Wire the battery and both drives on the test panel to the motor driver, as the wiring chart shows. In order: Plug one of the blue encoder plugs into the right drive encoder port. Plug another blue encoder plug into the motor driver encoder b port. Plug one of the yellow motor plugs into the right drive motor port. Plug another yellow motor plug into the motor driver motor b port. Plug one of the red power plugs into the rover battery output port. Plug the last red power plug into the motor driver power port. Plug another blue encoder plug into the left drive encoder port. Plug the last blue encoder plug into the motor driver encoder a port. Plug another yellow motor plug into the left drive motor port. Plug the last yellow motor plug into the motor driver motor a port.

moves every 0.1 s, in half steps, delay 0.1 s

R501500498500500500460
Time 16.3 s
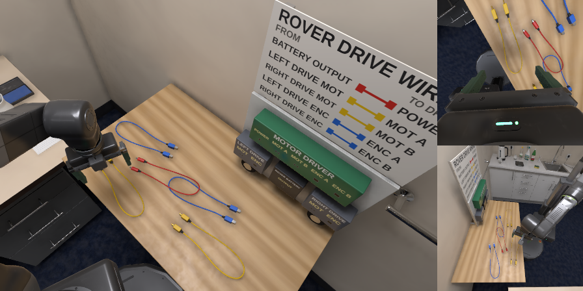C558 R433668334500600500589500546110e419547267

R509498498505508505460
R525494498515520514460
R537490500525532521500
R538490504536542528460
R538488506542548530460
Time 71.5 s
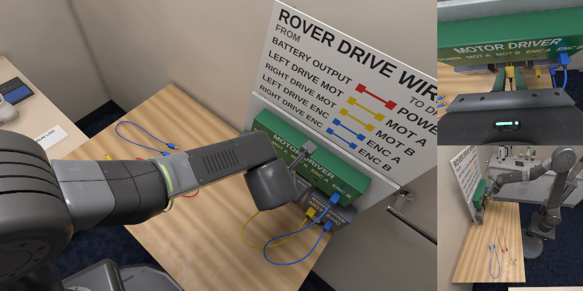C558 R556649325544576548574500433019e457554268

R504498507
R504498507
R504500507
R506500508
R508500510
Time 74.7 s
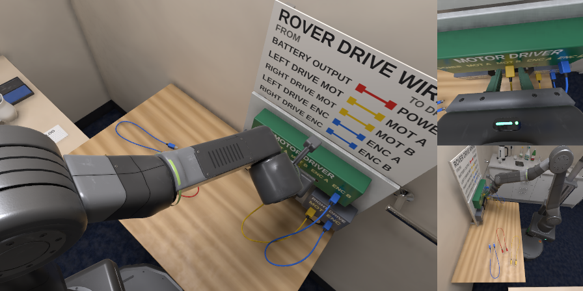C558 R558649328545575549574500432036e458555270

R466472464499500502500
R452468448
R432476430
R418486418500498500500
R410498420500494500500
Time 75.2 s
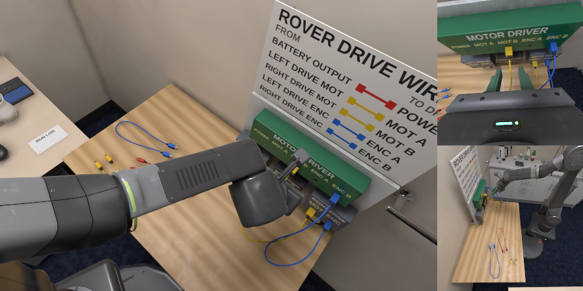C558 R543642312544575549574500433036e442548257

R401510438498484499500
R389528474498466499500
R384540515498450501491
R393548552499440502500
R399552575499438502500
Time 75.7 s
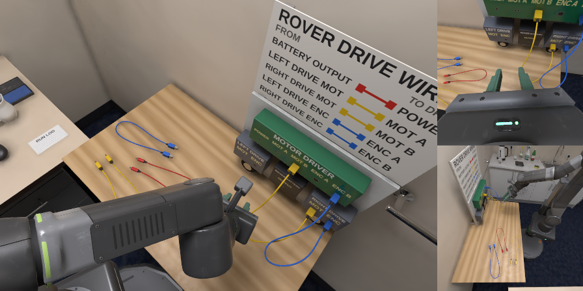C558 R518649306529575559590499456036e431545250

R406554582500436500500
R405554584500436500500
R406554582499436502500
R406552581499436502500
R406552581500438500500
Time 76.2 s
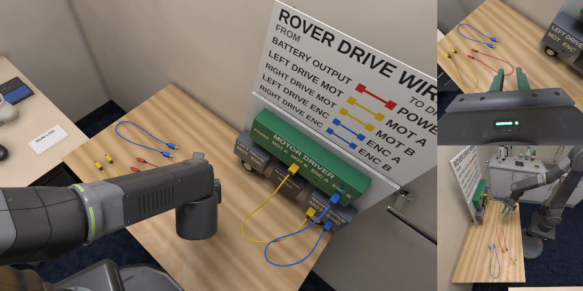C558 R493663327492576564599499513027e440548259

R406554581500438500500
R405554576500436500500
R408554575500436500500
R408554575500438500500
R411558571500438500500
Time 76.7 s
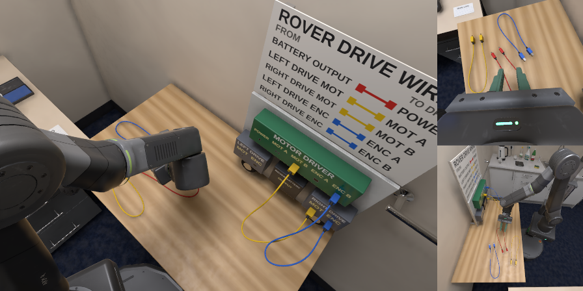C558 R468678348459577549576499565027e450555280

R416562567500442500500
R425566555500452500500
R442568538499470502500
R460560525500486500500
R478544513
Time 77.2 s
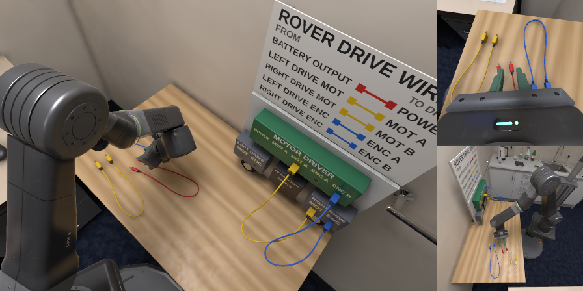C558 R448697363442577527542500591027e451571308

R489526503
R496510499
hold
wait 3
R498500499
hold
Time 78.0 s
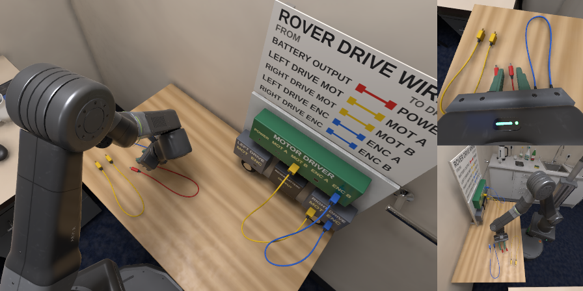C558 R446700364442577527542500591027e451573311

hold
R501500498
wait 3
R498512501500496500500
R495524503499492502500
R490532506499492502500
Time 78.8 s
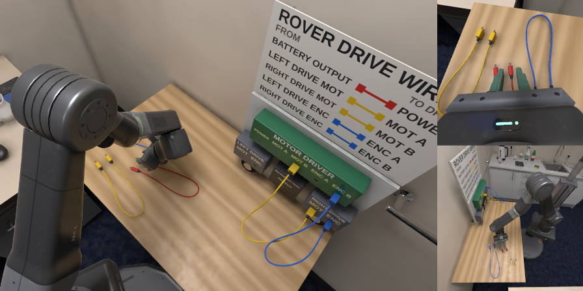C558 R446702364441577526540500591027e451575312

R487532503
R489524501
R494512500
hold
hold
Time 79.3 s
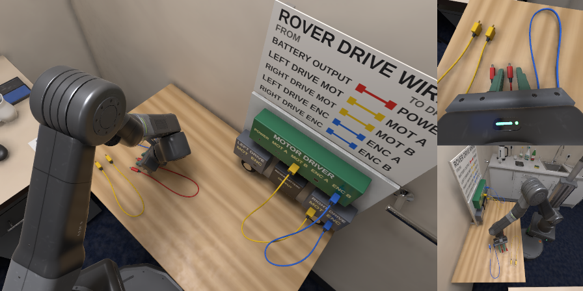C558 R444709365440576524538501593027e452580317

R499500498502500499473
hold
R499500498500500500500
hold
hold
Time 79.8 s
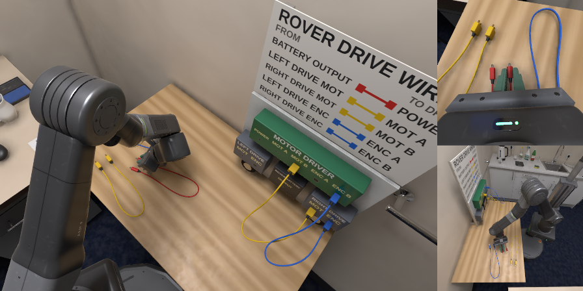C558 R444709365440576524538500593011e452580317

R500498500
hold
hold
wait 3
R499498496
hold
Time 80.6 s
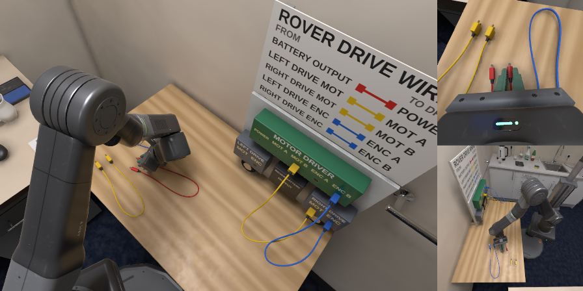C558 R444709366440577524538500593011e452580317

R501496498
hold
hold
R503488497
R510474494
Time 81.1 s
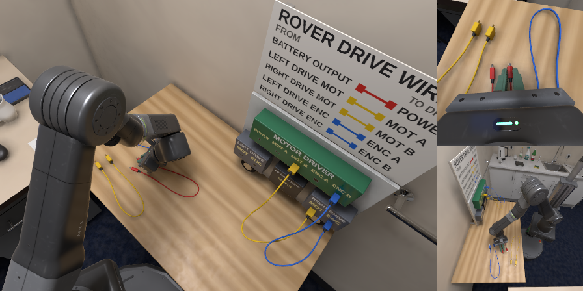C558 R444709365440577524538500593011e452580317

R524454488503506497500
R541440480507514489500
R568442471511530476500
R590458464514546464500
R601474456512556456500
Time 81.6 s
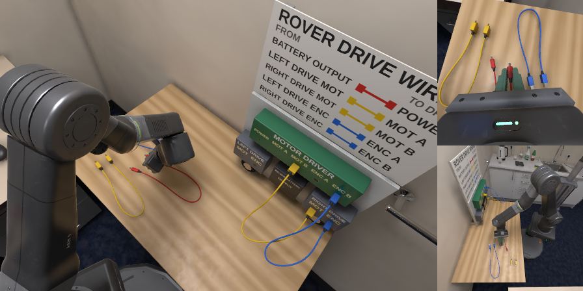C558 R457696361455581538552489585011e451569305

R606484452510558453500
R611490449510556449500
R616494444506552446500
R618492438503548441500
R618490436502544436500
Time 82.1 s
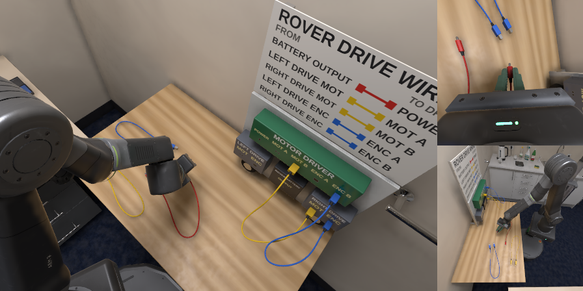C558 R487692347518583553573452549011e447558289

R619488434502544436500
R618490430500546438500
R616486430499550440500
R612484430501550440500
R609482434504548439500
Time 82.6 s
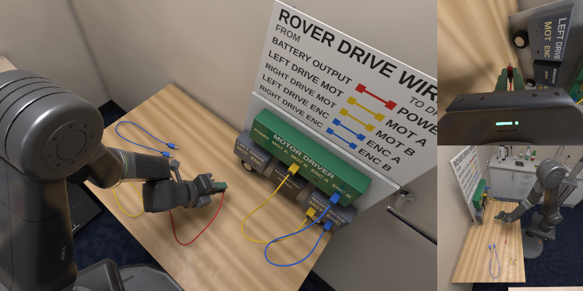C558 R519689330577554533550416521011e453564296

R606480437504546437500
R602480451506542439500
R596484466508536446500
R579490492510526463500
R560494514510514478500
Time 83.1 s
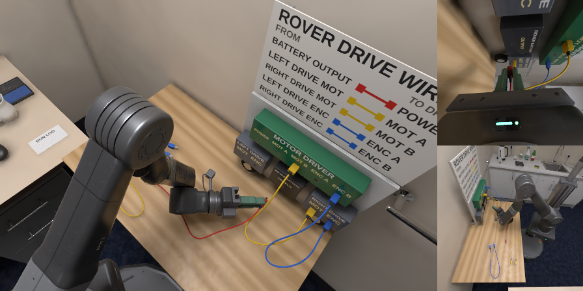C558 R547684317600507501507400503011e471585311

R538496520
R521500516
R508500510500500500500
hold
hold
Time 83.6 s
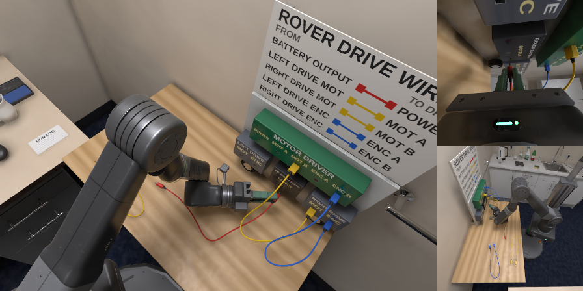C558 R555683322600500497500400500011e476591313

R498498499
hold
hold
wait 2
R499498502
R498498506
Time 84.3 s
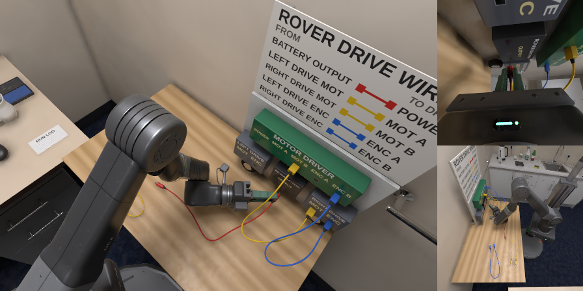C558 R555683322600500497500400500011e476591313

R500498508
R500498508
R500498506
R500498506500502500500
R502498507
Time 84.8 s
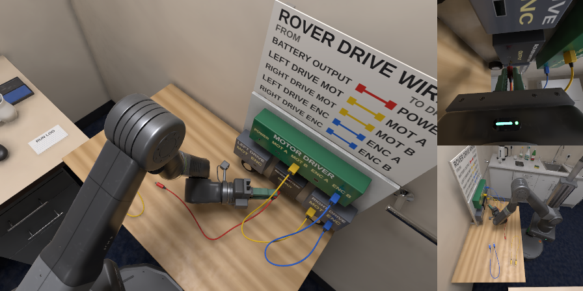C558 R555683324600500497500400500011e475592314

R503500505
R505500505
R505498505
R505498505
R506498508
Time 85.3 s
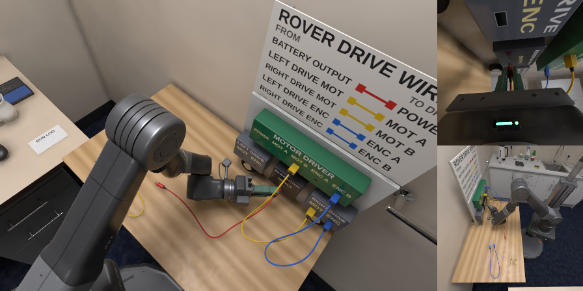C558 R556683326600500496500400500011e475592315

R506498508
R506498508
R508498510
R510498511
R511498513
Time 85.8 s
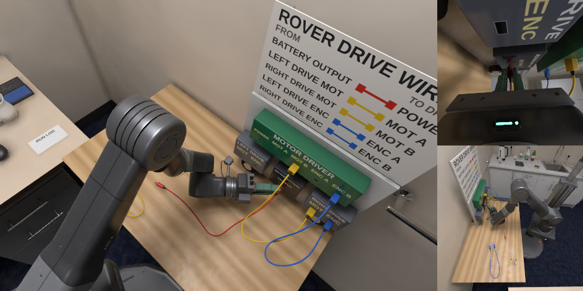C558 R558683328600500495500400500011e476593315

R512498516
R514498516
R513498514
R516498519
R519498522
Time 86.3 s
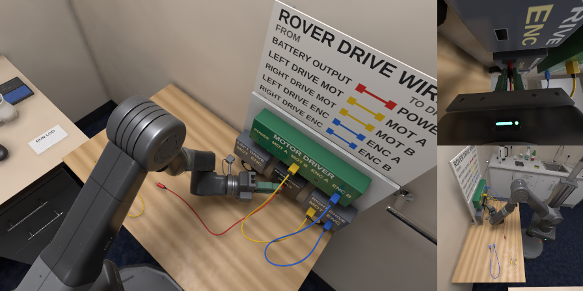C558 R559683328600500494500400500011e476594315

R499500502500496500500
hold
hold
hold
hold
hold
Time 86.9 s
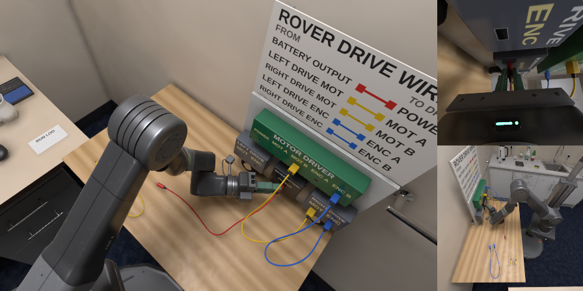C558 R559683328600500495500400500011e476593315

R499498502500496500500
R496498499
hold
hold
R496498499500500500517
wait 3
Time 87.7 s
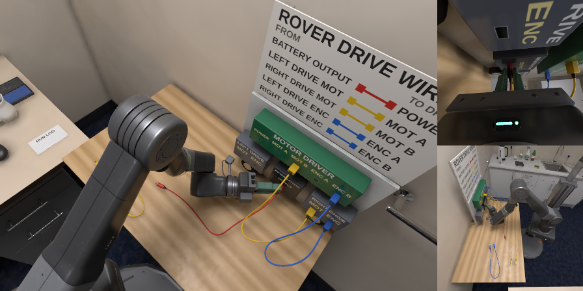C558 R559683328600500496500400500011e476593315

hold
hold
R494498500
R484498500
R465498499500498500500
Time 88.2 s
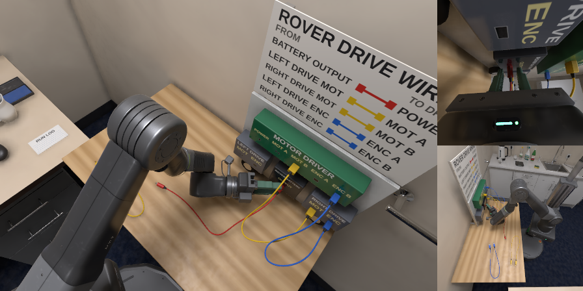C558 R558683328600500496500400500028e476593315

R447498496499498502500
R432502492494490515500
R423508486489478534500
R420510489487468548500
R420512497489462555500
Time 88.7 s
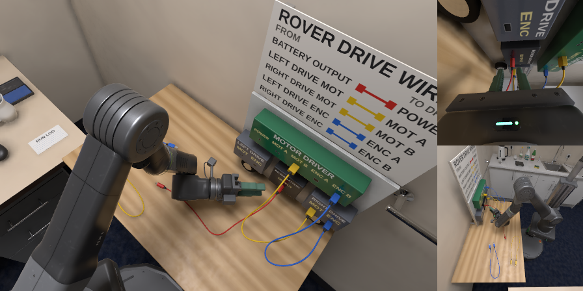C558 R541684327598517508517402507028e464579310

R417512509491458558500
R413512514493458558500
R412510518495458557500
R409508521500458556500
R407504521503460557500
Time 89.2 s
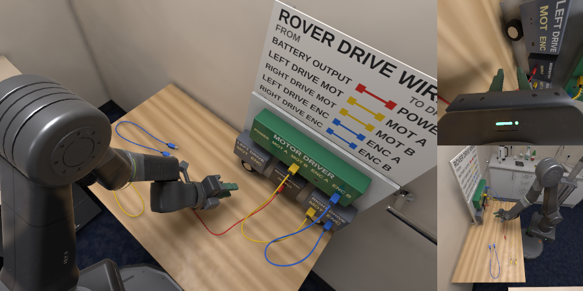C558 R521687329572560535554420526028e454562293

R408504519505466559500
R410502519503466559500
R409500521503462559500
R408500519500456556500
R409502515496450553500
